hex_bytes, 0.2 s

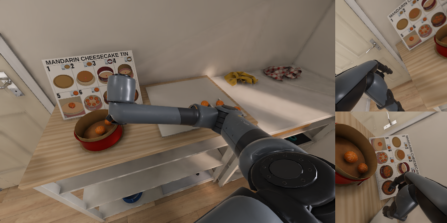R -163 367 458, 27 85 45, -76 -11 65, 25, tips 16 18 123, 26 74 125, 6 44 75, -13 41 66. L -576 363 190, 0 100 0, 47 0 -88, 66, tips 17 11 123, 28 -100 125, 6 -44 75, -13 -40 67. Base. Head -28 43. Camera 516, 0 68 73, 100 0 0

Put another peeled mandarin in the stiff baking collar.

70577A8A08368BB82ABDE8008008008008008008008008008008008008008008008008008004E2800800800800800800800800800800800800800800800800800
